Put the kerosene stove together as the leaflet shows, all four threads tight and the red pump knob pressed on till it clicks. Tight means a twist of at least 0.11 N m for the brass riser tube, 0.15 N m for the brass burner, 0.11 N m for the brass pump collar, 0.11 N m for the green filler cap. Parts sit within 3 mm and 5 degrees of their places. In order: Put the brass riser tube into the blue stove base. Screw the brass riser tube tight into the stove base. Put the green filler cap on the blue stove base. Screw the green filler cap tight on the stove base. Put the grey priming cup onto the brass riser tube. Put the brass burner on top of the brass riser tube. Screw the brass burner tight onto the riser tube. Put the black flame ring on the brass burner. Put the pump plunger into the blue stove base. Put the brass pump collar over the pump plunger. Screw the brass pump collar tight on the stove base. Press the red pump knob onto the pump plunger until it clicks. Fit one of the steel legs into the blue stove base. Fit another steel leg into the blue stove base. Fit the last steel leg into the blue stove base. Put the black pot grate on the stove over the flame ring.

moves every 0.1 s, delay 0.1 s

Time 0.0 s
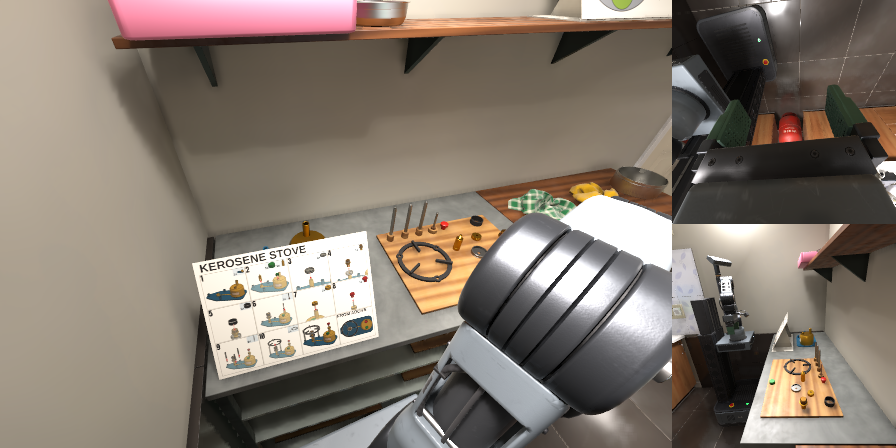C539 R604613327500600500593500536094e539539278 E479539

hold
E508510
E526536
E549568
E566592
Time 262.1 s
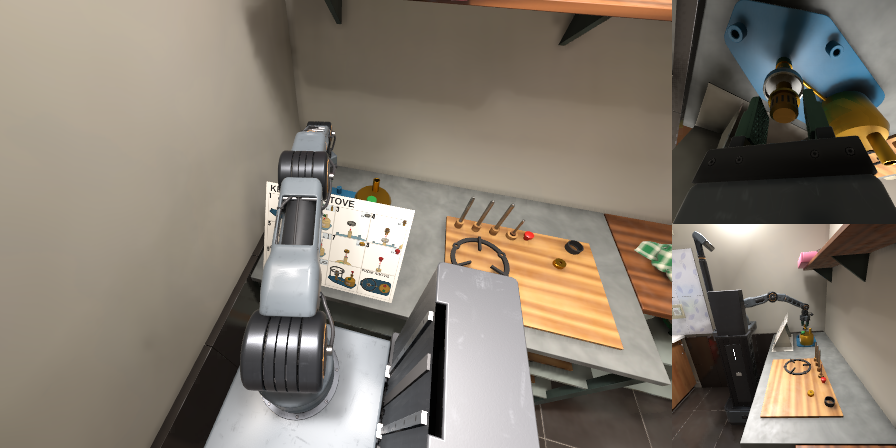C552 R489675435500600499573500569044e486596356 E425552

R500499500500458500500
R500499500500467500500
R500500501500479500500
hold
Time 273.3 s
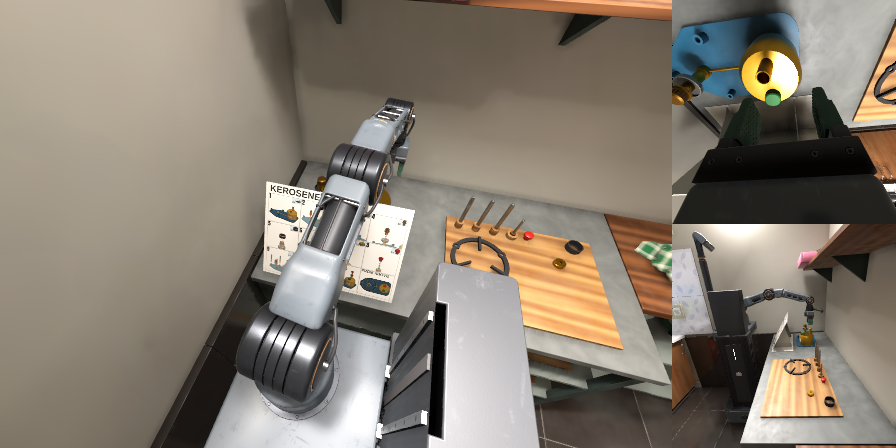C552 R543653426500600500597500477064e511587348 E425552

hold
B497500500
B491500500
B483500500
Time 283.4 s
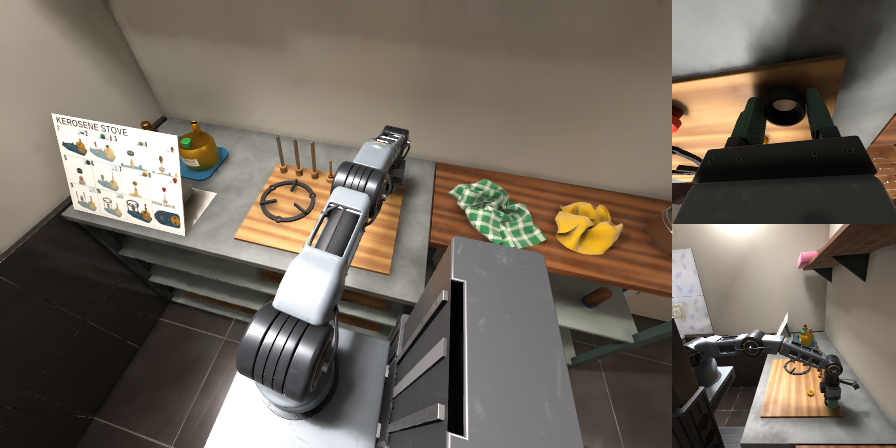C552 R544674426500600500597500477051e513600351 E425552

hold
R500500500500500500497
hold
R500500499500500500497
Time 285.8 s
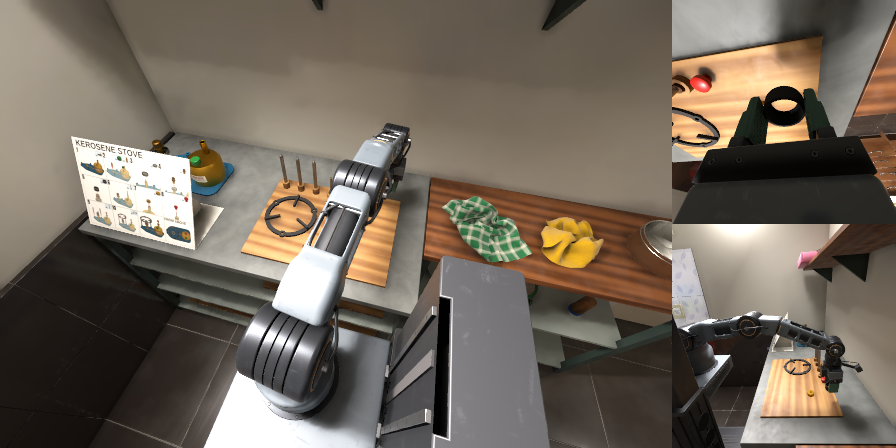C552 R544672426500600500597500477046e513598351 E425552

R500487500e500485501
hold
hold
hold
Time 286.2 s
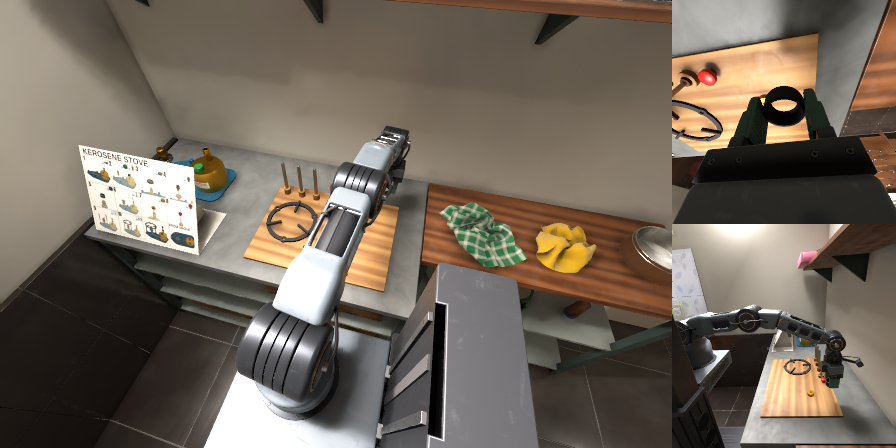C552 R544674426500600500597500477046e513600351 E425552

hold
hold
R494490500
R487480500
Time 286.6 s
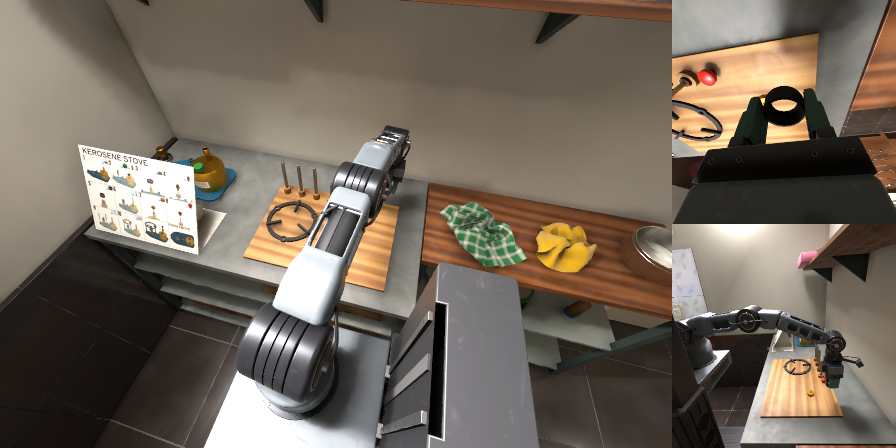C552 R543673426500600500597500477046e512598351 E425552

R482473501
R479473501
R475475502500499500500
R471478503
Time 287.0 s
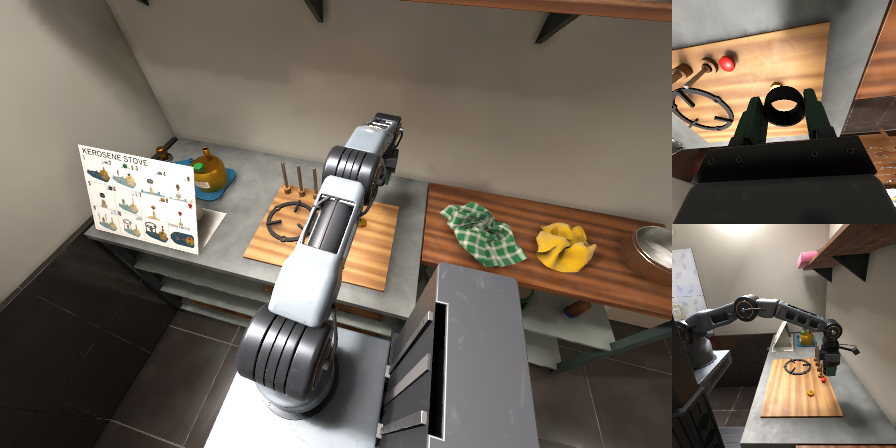C552 R534661427500600500598500478046e507587350 E425552

R468483504500498500500
R465488505499497500500
R461492506499497500500
R459493506500497500500
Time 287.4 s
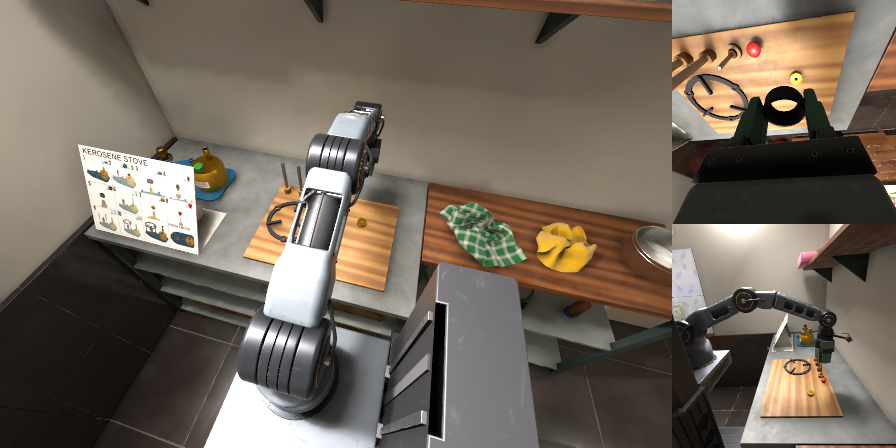C552 R519656429501600500598499482046e500582350 E425552

R460493506500497501500
R463493506500497501500
R467495506500497500500
R472496505500497500500
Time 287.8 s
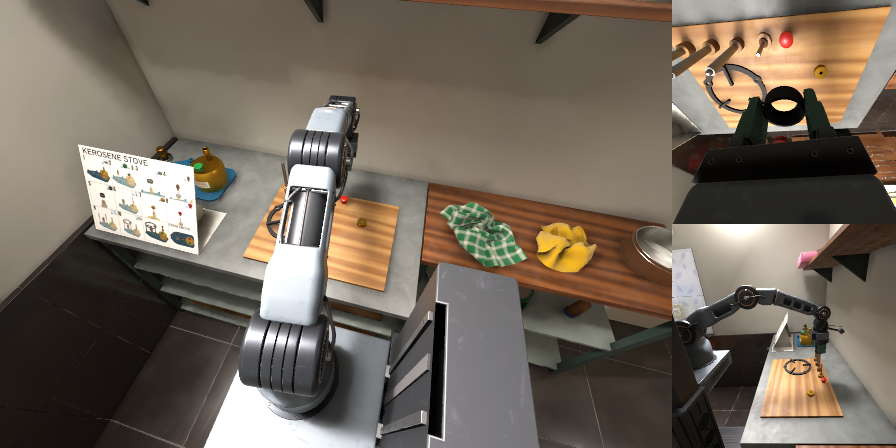C552 R503653432501600500599499486046e492580351 E425552

R478498504
R482499503
R490500502
hold
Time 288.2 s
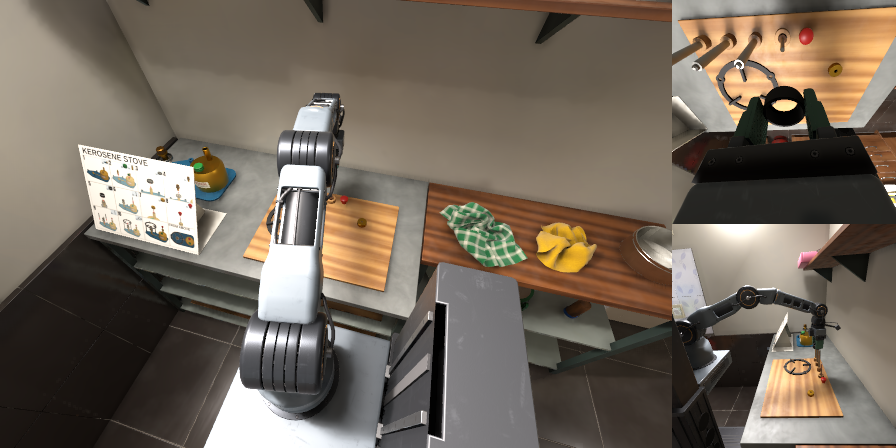C552 R495652433500600500599500488046e489581351 E425552

hold
hold
hold
B501500500
B506500500
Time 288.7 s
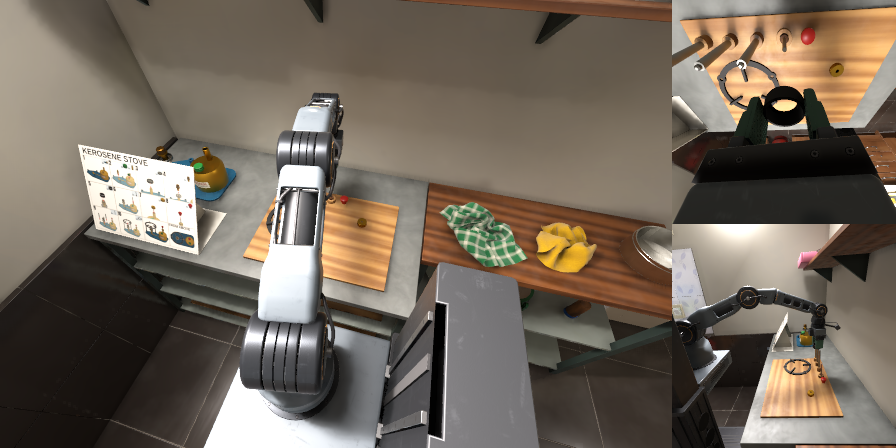C552 R495652433500600500599500487046e488581351 E425552

B513500500
B520500500
B526500500
B532500500
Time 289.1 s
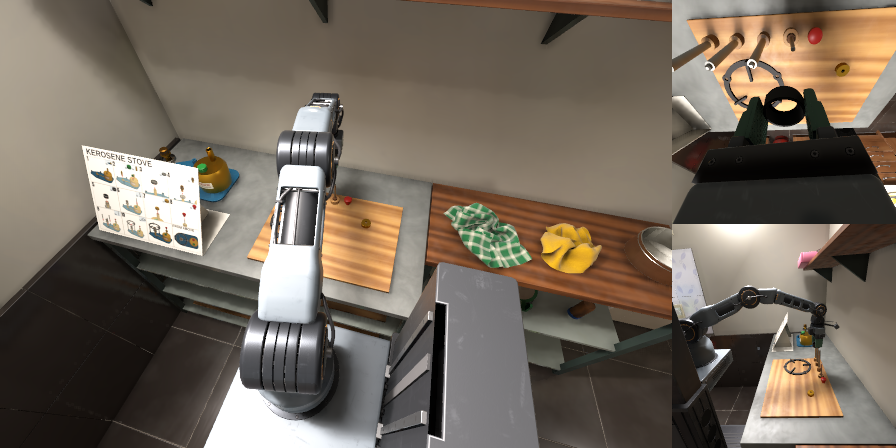C552 R495652433500600500599500487046e487581352 E425552

B538500500
B545500500
B550500500
B555500500
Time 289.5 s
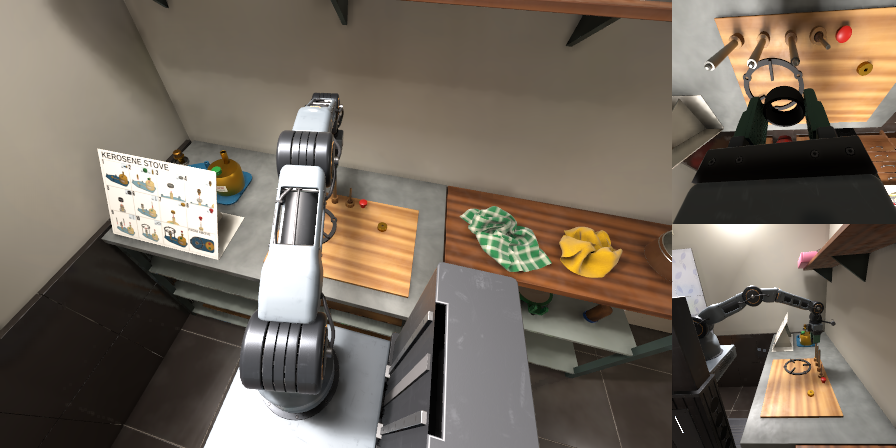C552 R495652433500600500599500487046e486581352 E425552

B559500500
B562500500
B565500500
B568500500
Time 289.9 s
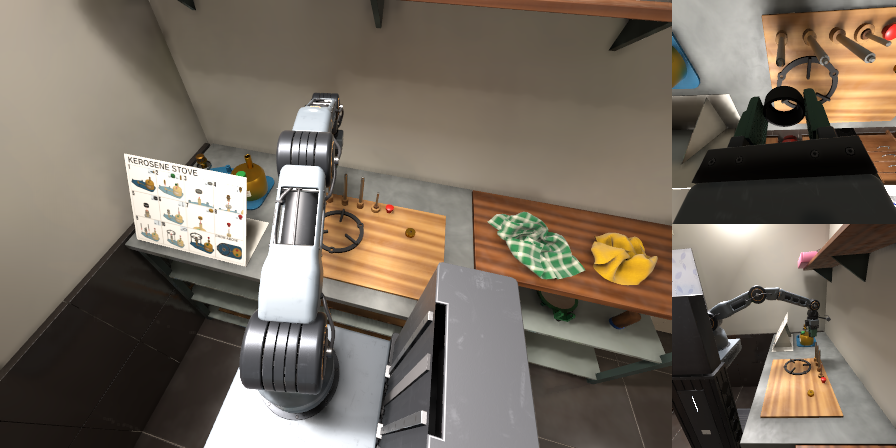C552 R495652433500600500599500487046e485581352 E425552

B571500500
B571500500
B572500500
B572500500
